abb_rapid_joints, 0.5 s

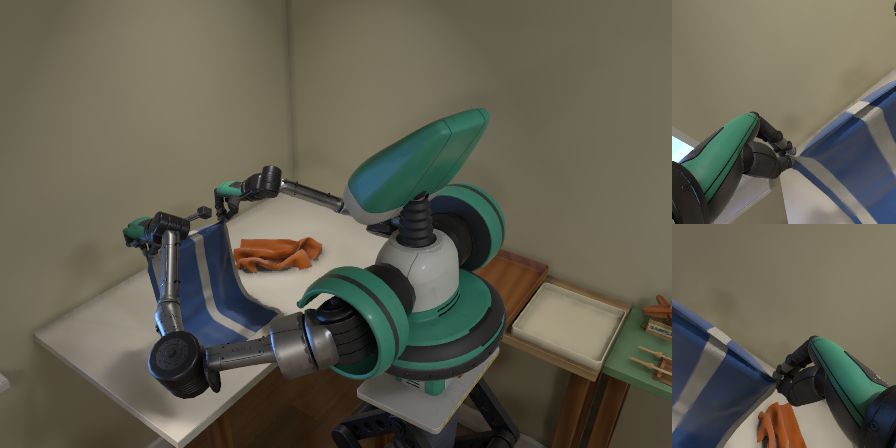R joints 66 21 -48 90 18 -76 44, 665 -69 265, 35 1 -94, 94 3 35, 0, tips 13 39 123, 24 49 125, 6 43 123, -10 43 56, -22 42 51. L joints 74 44 -56 94 42 -62 38, 664 174 281, 34 -5 -94, -93 13 -35, 0, tips 15 -37 125, 25 -48 125, 7 -48 126, -10 -43 56, -22 -42 51. Torso joints 275. Base. Camera -424 848 1072, 52 -68 -51, -79 -61 0
T_ROB_R: MoveAbsJ [66.2,21.2,-48.0,90.0,18.4,-75.6,43.9], vmax, fine, tool0;
T_ROB_R: g_MoveTo 0.0;
T_ROB_R: Set_thumb [12.9,39.2,122.9];
T_ROB_R: Set_index [23.7,49.0,125.3];
T_ROB_R: Set_middle [5.6,42.8,123.2];
T_ROB_R: Set_ring [-9.8,42.6,55.9];
T_ROB_R: Set_little [-21.8,41.6,51.0];
T_ROB_L: MoveAbsJ [73.6,43.7,-55.8,94.1,41.7,-61.9,38.2], vmax, fine, tool0;
T_ROB_L: g_MoveTo 0.0;
T_ROB_L: Set_thumb [14.9,-37.1,125.2];
T_ROB_L: Set_index [24.9,-48.1,125.1];
T_ROB_L: Set_middle [7.5,-47.9,125.8];
T_ROB_L: Set_ring [-10.4,-42.6,56.0];
T_ROB_L: Set_little [-21.8,-41.7,51.2];
Set_torso [275.2];
Set_base [0.0,0.0,0.0];

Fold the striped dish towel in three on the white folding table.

T_ROB_R: MoveAbsJ [66.2,20.9,-48.0,88.6,18.6,-74.4,43.3], vmax, fine, tool0;
T_ROB_R: Set_thumb [16.7,52.0,118.1];
T_ROB_R: Set_index [20.9,39.0,121.6];
T_ROB_R: Set_middle [5.3,39.6,121.0];
T_ROB_R: Set_ring [-9.9,42.6,55.7];
T_ROB_R: Set_little [-21.5,41.7,51.2];
T_ROB_L: MoveAbsJ [73.5,43.0,-55.9,92.8,41.5,-61.2,37.8], vmax, fine, tool0;
T_ROB_L: Set_thumb [16.8,-58.2,117.4];
T_ROB_L: Set_index [20.9,-38.9,121.1];
T_ROB_L: Set_middle [5.0,-38.7,120.4];
T_ROB_L: Set_ring [-10.7,-42.9,55.8];
T_ROB_L: Set_little [-21.3,-41.7,51.2];
Set_base [-0.2,0.0,0.0];
